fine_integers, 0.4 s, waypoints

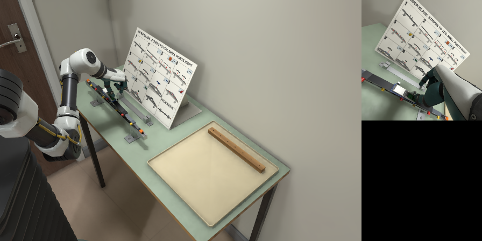R 488 -352 154, 0 -1 -100, 54 -84 1, 12, tips 14 26 125, 16 63 125, 7 44 74, -10 40 66, -22 39 59. Base. Camera -518 -532 916, 73 -6 -68, -8 -100 0
48793,-35188,15447,30063,8805,-108,1199,1391,2639,12534,1566,6324,12529,667,4352,7428,-968,4037,6618,-2162,3931,5937,0,0,0

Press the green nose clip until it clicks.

48808,-35045,14628,30073,8781,-193,917,2082,2960,12521,1561,6320,12526,664,4357,7443,-971,4050,6623,-2118,3846,5877,-1,-15,3
